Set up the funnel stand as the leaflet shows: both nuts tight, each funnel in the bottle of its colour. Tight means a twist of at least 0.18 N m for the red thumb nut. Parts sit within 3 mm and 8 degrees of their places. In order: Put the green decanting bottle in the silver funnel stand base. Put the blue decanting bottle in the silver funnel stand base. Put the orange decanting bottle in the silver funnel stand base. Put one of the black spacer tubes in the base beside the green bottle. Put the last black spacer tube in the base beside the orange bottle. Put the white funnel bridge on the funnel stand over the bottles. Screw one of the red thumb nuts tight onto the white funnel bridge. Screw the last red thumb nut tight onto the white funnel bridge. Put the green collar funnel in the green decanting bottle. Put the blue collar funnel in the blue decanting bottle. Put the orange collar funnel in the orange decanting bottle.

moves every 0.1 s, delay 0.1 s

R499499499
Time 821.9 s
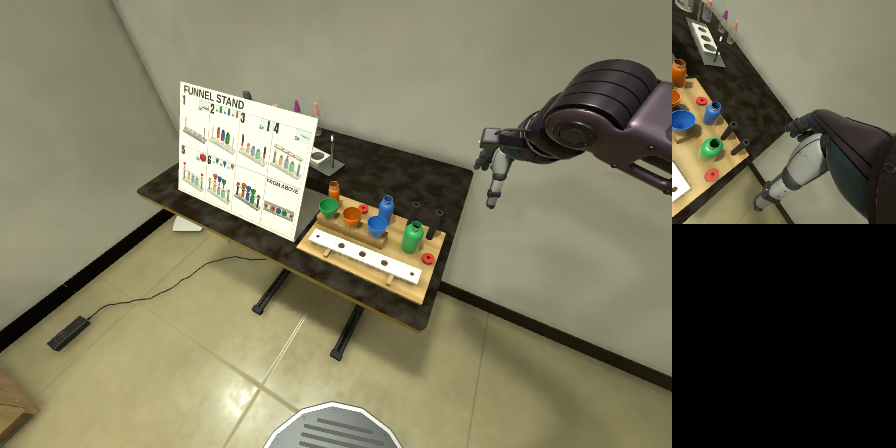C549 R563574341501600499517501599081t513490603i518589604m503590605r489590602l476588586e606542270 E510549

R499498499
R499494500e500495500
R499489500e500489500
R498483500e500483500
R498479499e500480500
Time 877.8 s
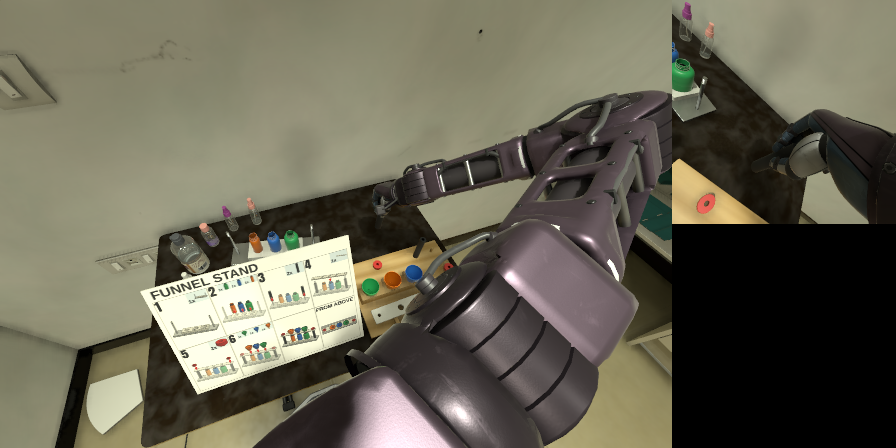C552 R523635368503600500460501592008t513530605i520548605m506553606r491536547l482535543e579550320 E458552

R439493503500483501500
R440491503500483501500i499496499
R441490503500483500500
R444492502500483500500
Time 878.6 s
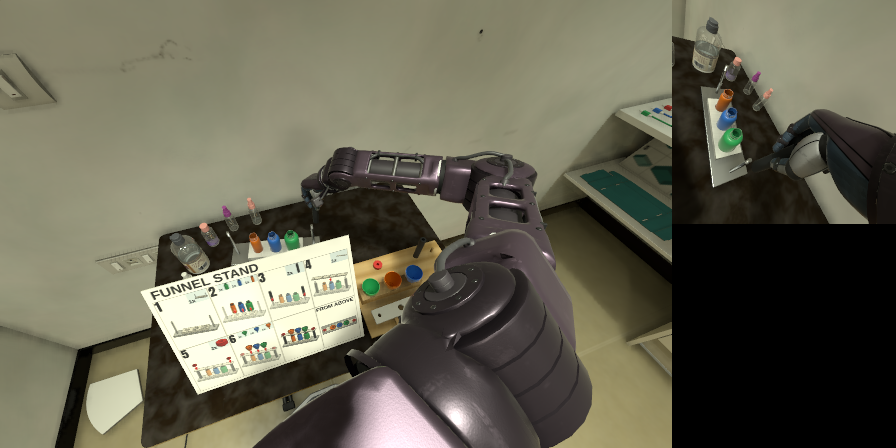C552 R483632370502600500427501568008t513529605i520548605m505553606r491536547l482535543e563575328 E458552

R494506499
R499501499500499500500
hold
hold
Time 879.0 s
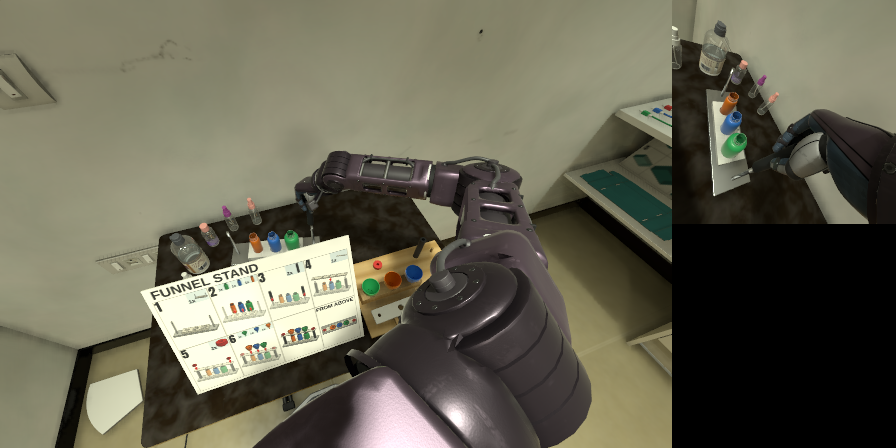C552 R480635370502600500425501566008t513529605i520548605m504553605r491536547l482535543e559578329 E458552

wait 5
R500501499
R500502499501500499500
R500504498502500499500
R499504498
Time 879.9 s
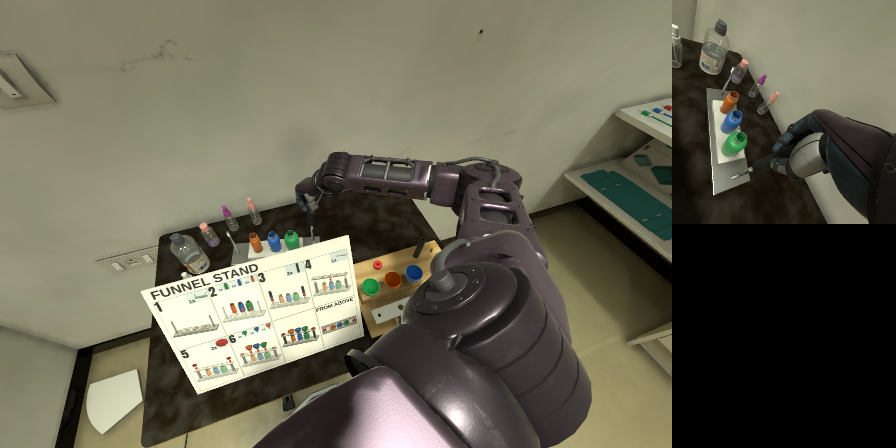C552 R481636370502600501425501566008t513529605i520548605m504553605r491536547l482535543e559578328 E458552

R499505499
R499504500
R500505500
R500505500
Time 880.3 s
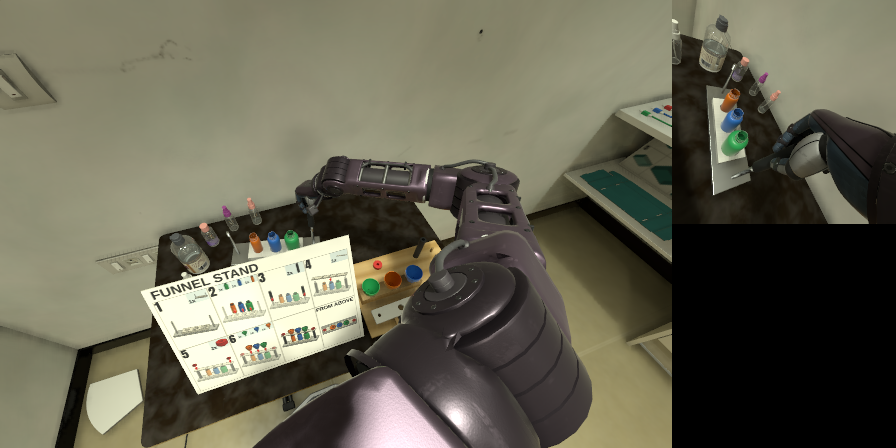C552 R481637370502600502425500566008t513529605i520548605m504553605r491536547l482535543e559579328 E458552

R500505499
R500505499t500514495i500497499m500488494
R500505499
R500505500
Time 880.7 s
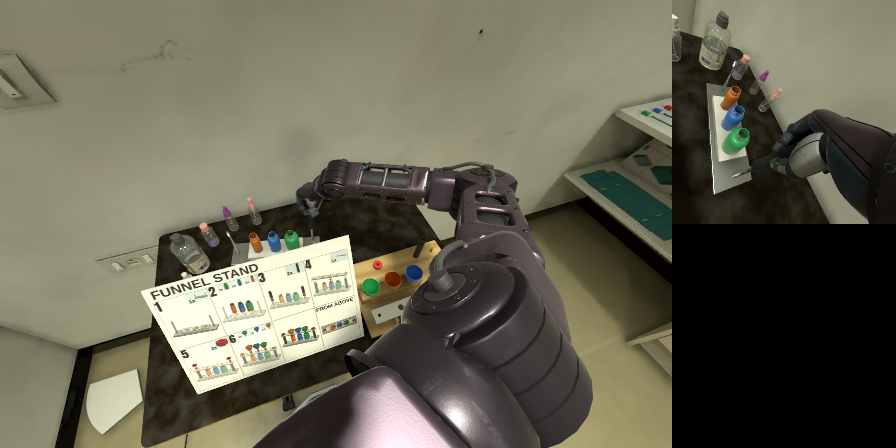C552 R481640370502600502425500566008t513529605i520547605m504552605r491536547l482535543e559580328 E458552

R500505499
R500505499
R500504499
R499503499t499515495i499497499m501487494
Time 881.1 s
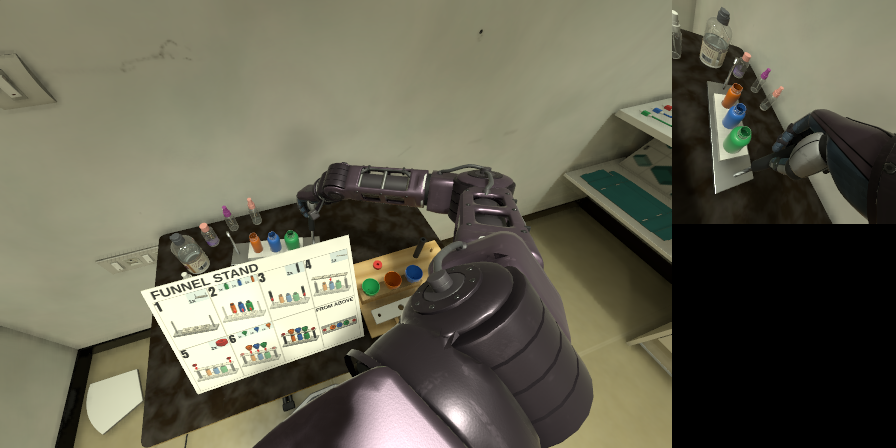C552 R481642370502600502425501566008t513529605i520547605m504552605r491536547l482535543e558581328 E458552

hold
R500501500
R500500500
hold
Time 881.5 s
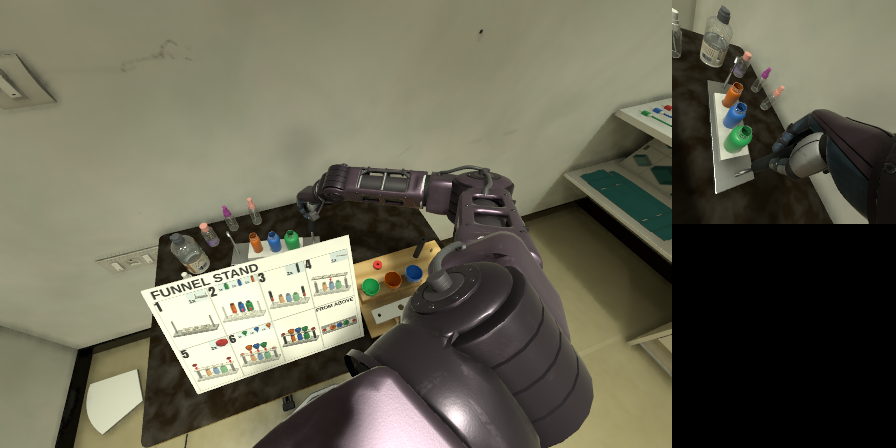C552 R481642370502600502425500566008t513529605i520547605m506552605r491536547l482535543e558582328 E458552

hold
R499507500
R499515500
R500525499500500499500t499517493m499487493
R499530499t499520493i499496499m499487493
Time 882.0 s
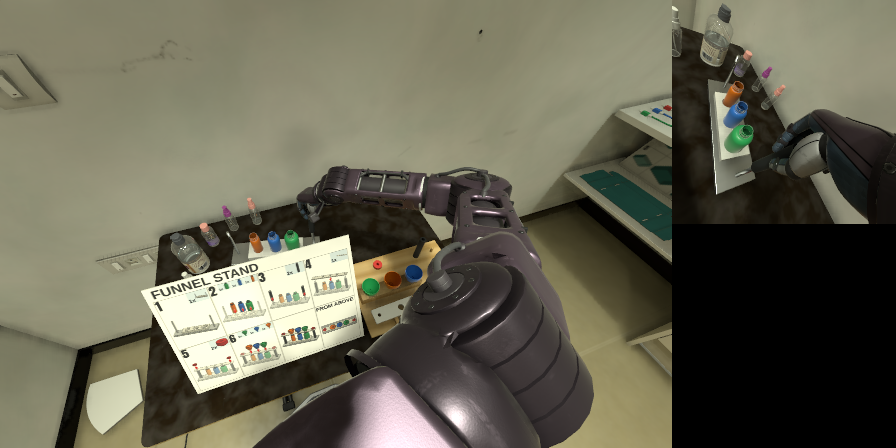C552 R481646370502600502425500566009t513528605i520547605m506552605r491536547l482535543e557584328 E458552

R500534500t499521491i499495498m499486492
R500533500t499521492m499486493
R500529500
R500524501
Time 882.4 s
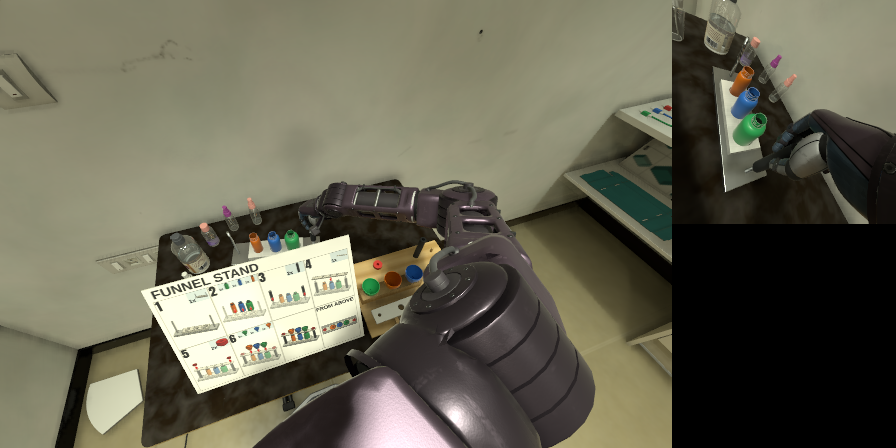C552 R481657370503600502425501566008t513528605i521547605m506552605r491536547l482535543e554589326 E458552

R500519501
R500514501
R500508501i498497499
hold
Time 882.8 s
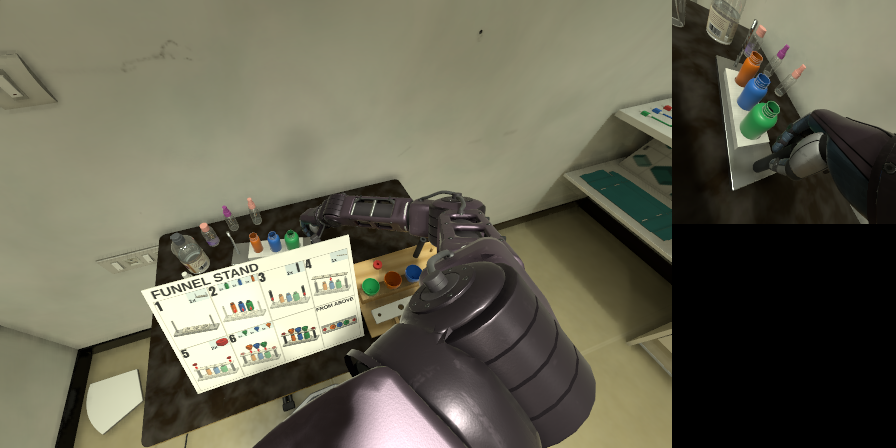C552 R481665370503600502425501566009t513528605i521547605m506551605r491536547l482535543e551593324 E458552

hold
hold
R499500500
hold
hold
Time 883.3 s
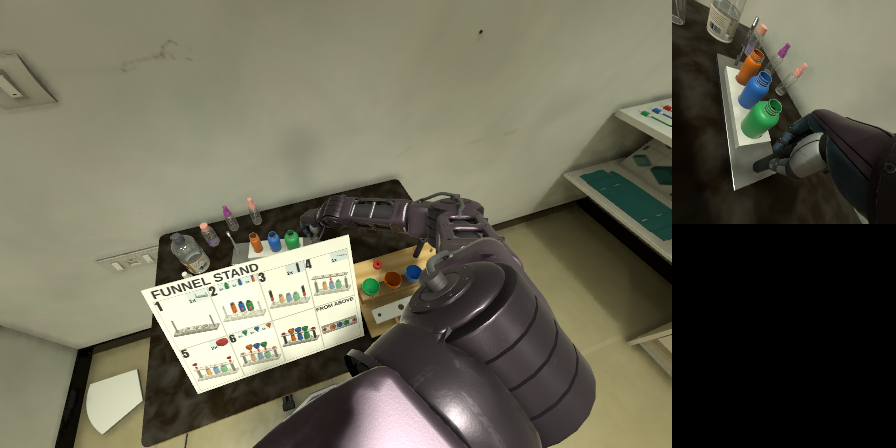C552 R481666370503600502425501566009t513528605i520548605m506551605r491536547l482535543e551593324 E458552

hold
R500499500t500513496i500497499m499491496
R501499501t500502500i500499500m500498500
Rt500498500i500502500m500502500
R501499501t500497500i500504500m500504500
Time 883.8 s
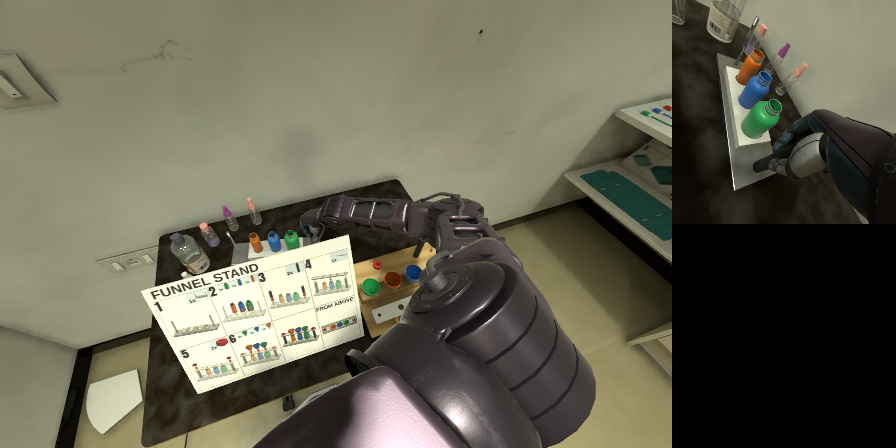C552 R481666370503600502425501566010t514527605i520548605m507552605r491536547l482535543e551593324 E458552

Rt499492499i500508500m500508500r500499501l500499501
Rt499490499i500512500m500509500l500500502
Rt499493499m499505500r500499505l500499503
Rt499498500i500504500m499501500r500499504l501498504
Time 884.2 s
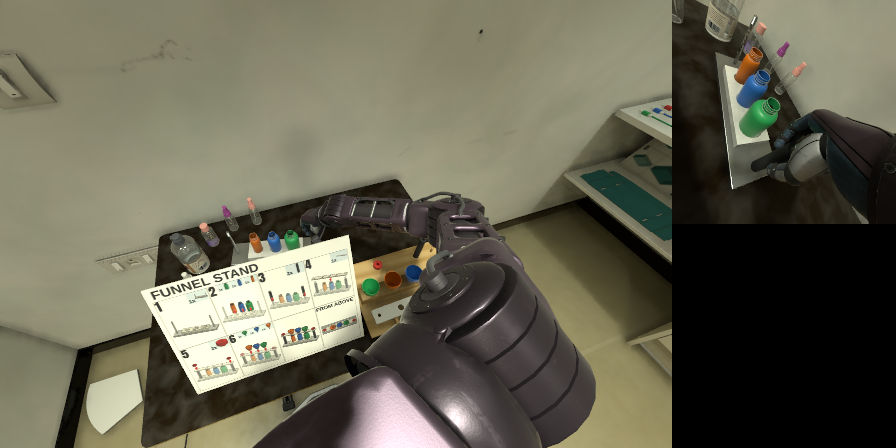C552 R481666370503600502425501566029t513518605i520559605m507561605r491535548l481535544e551593324 E458552

Rl501498504
Rt500501500r500500502
hold
Rr500500502l500500502
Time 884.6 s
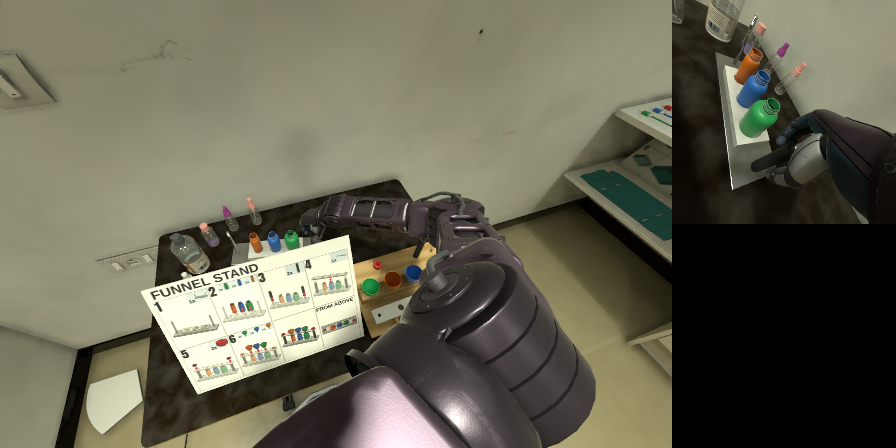C552 R481666370503600502425501566030t513518605i520561605m506560605r492534553l482533549e551593324 E458552

R500496499
R500488498r500500502
R500477499
R500466499
R502457500500502500500t500499500i500501500m500501500
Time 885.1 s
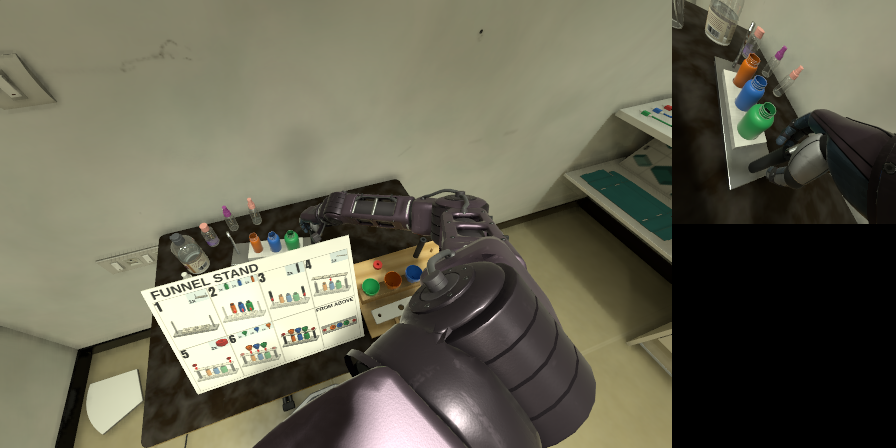C552 R481661370503600502425501566030t513518604i520561605m506560605r492534555l482533550e553591325 E458552

R507451499500506500500
R517451499500510500500
R534461498499512500500
R548474497499514500500
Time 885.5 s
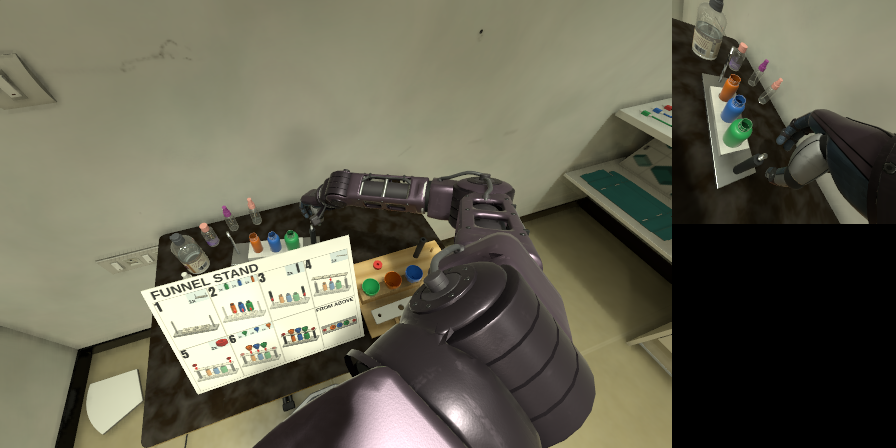C552 R484643370503600502430501571032t512517604i520561605m506561605r492534555l482533550e560582326 E458552

R555487496499514500500
R557495496500514500500
R558502496500514500500
R558506495500514500500
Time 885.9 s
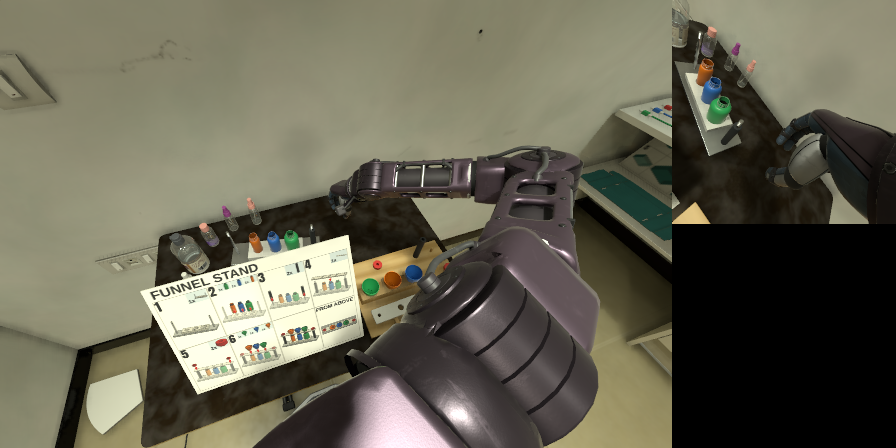C552 R505636369503600501445501583032t512517604i520561605m506561605r492534555l482533550e574566323 E458552

R557509494499515500500
R558510494499515500500
R557511493499515500500
R556513492500514500500
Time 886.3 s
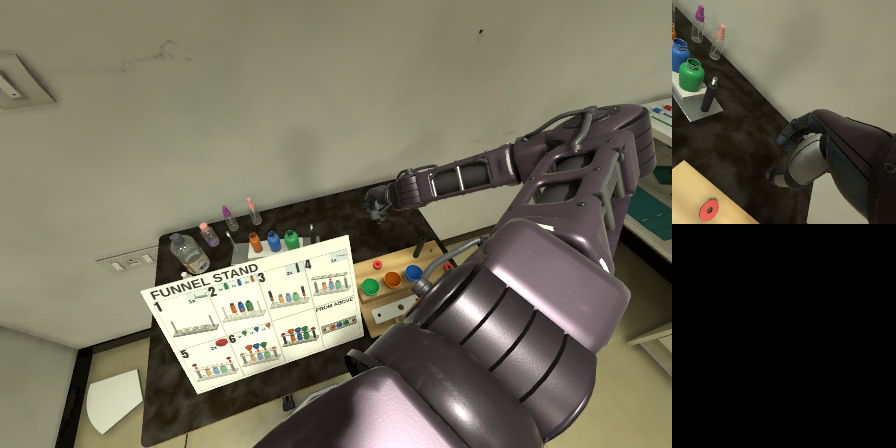C552 R531640367503600500464501593032t512517604i520561605m506561605r492534555l482533550e580546320 E458552

R555515491500514500500
R552518491500514500500
R546520492500513500500
R537521494500511500500
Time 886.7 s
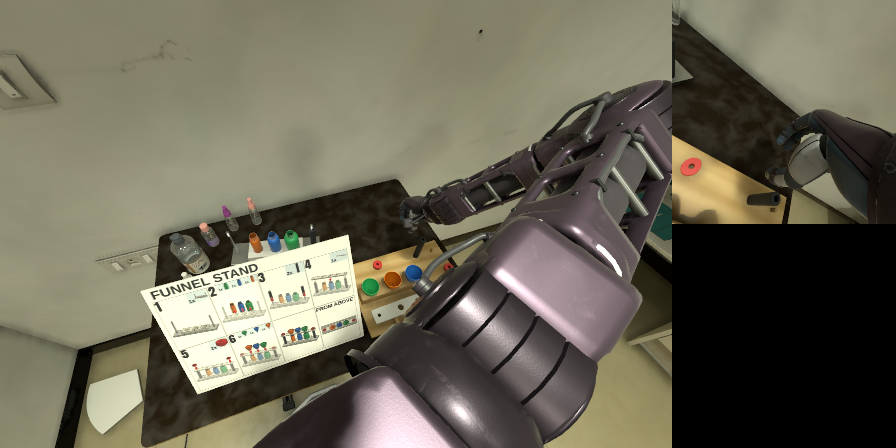C552 R551646364502600499480501598032t512517604i520561605m506561605r492534555l482533550e581544318 E458552

R524522496500509500500
R513519497500506500500
R505511499
hold
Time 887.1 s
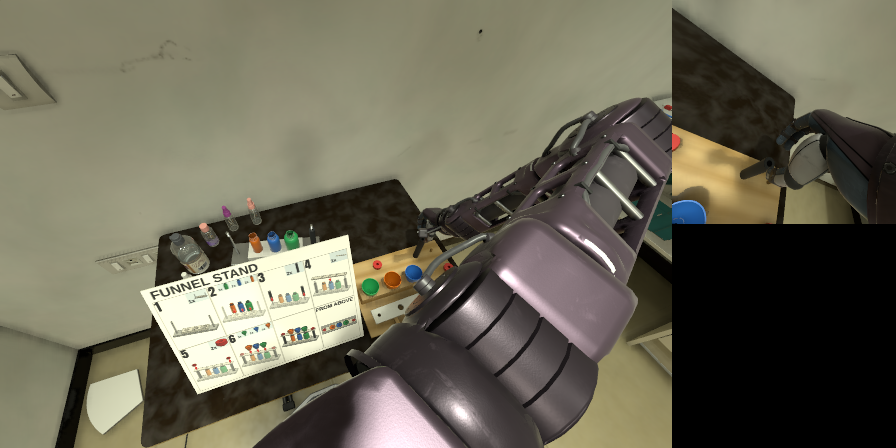C552 R562655363501600499493501600032t512517604i520561605m506561605r492534555l482533550e581549318 E458552

hold
hold
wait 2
R498499500
hold
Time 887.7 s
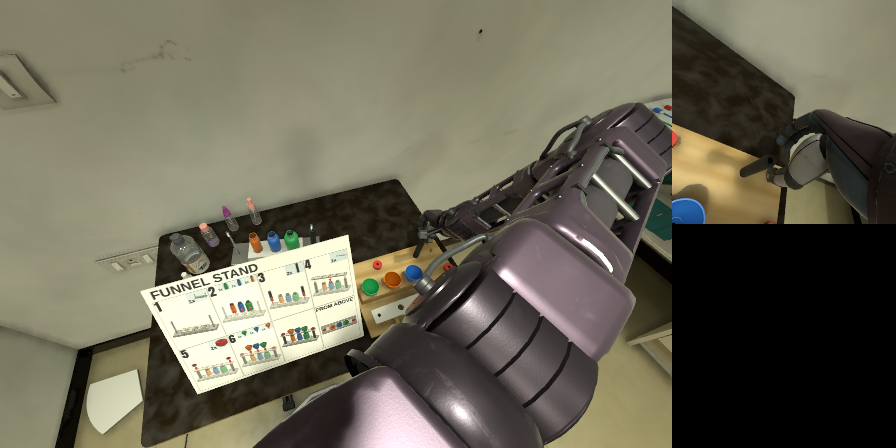C552 R562655363502600499493501600032t512517604i520561605m506561605r492534555l482533550e581550318 E458552

hold
hold
R499509498
R499518497
R499524496
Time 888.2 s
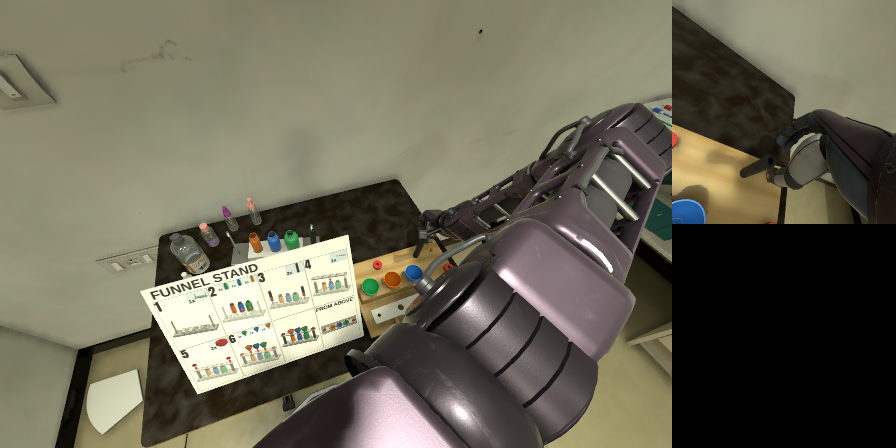C552 R562656363502600499493501600032t512517604i520561605m506561605r492534555l482533550e581550318 E458552

R499523498t500505500i500495500m500495500
R499519499
R499514499t500505500i500495500m500495500
R499508499t500504500i500495500m500495500
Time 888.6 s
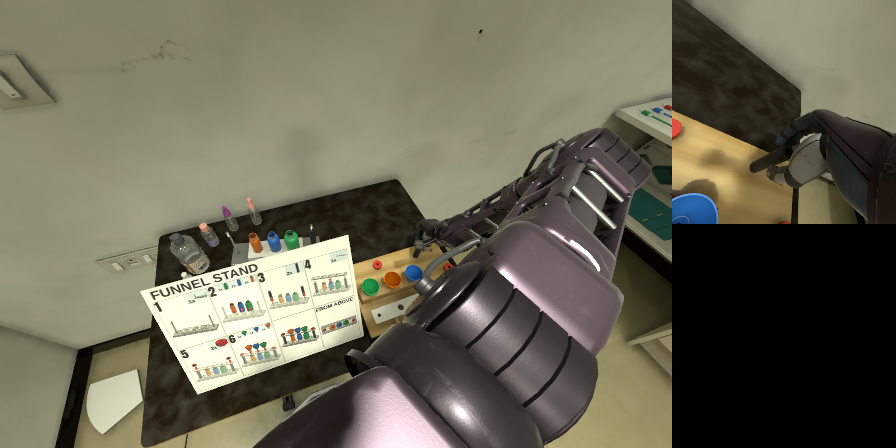C552 R562666362501600499493501600024t513521604i520557605m506557605r492534555l482533550e580560319 E458552

Rt500504500i500495500m500495500
Rt500504500i500495500m500495500
Rt500504500i500495500m500495500
Rt500505500i500495500m500495500
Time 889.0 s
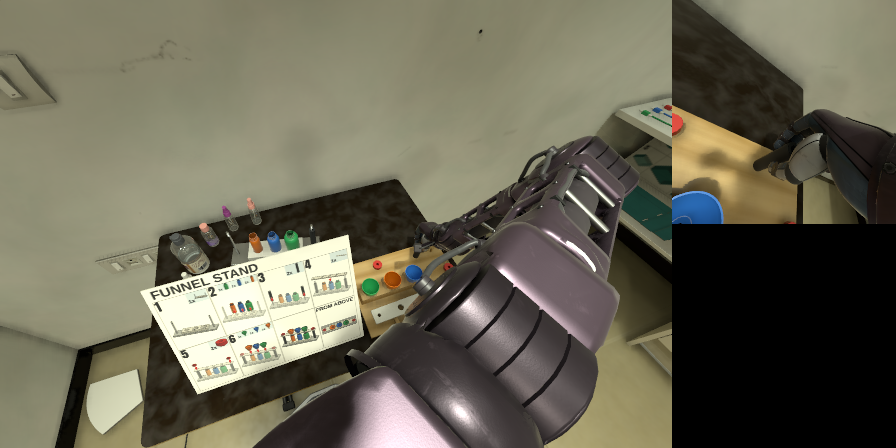C552 R562667362502600499493501600015t513525605i520552605m506552605r492534555l482533550e580561319 E458552

Rt500502500i499499500m500499500
Rt501510497i499497498m499497498r500500499l500500499
Rt502518493i498493497m499493496r500500498l501500498
Rt502521491i498490496m499490495
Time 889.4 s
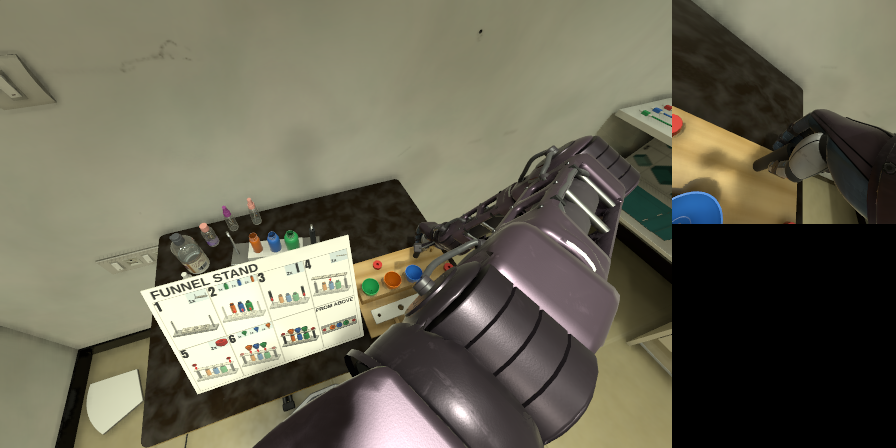C552 R562667362502600499493501600012t513526605i520550606m505551606r492534555l482533550e580561319 E458552

Rt502519492r500500498l501500498
Rt501519493i498488496m500489495r500500498l501500498
R499493499r500500498
R499484500r500500498l500500498
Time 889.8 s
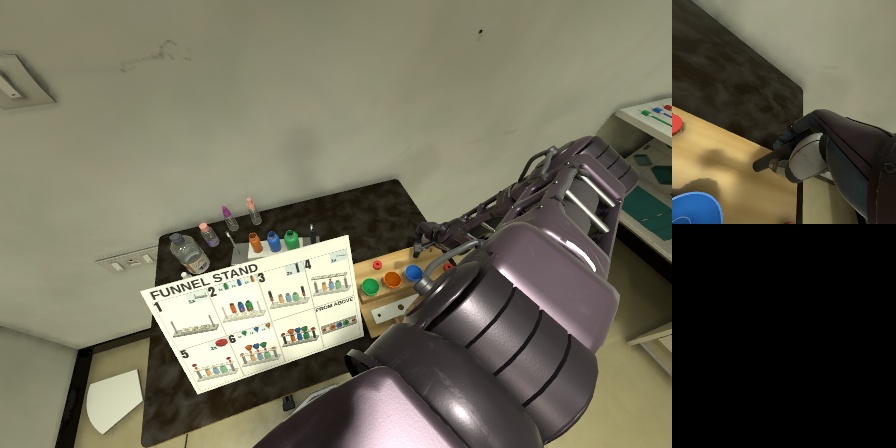C552 R562667362502600499493501600010t513528604i520550605m505550605r492534552l483533547e580560319 E458552

R497473500500499500500
R493464500500498500500i498490496r500500498l500500498
R483460500500495500500
R469461501500493500500t503520492r500501498l500501498
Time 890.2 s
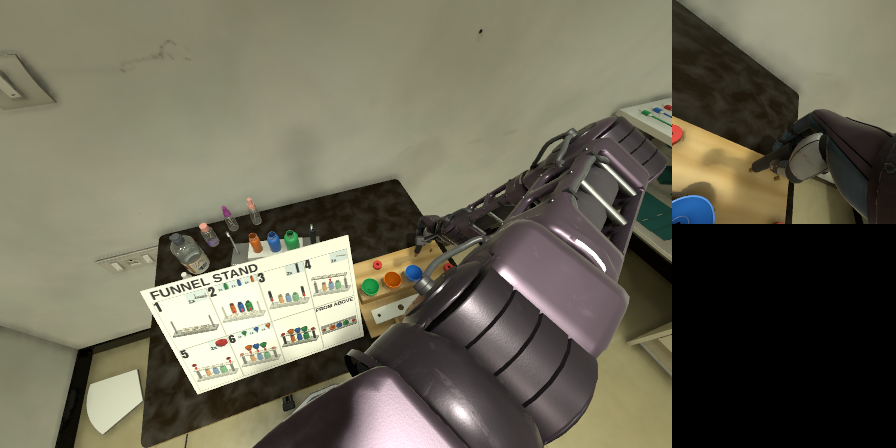C552 R561658362502600499492501600010t512527604i520549605m506550605r492534550l482533545e581552318 E458552

R456464502500492500500
R449470501500491500500
R445475501500490500500
R443479502500491500500r500501499l500501499
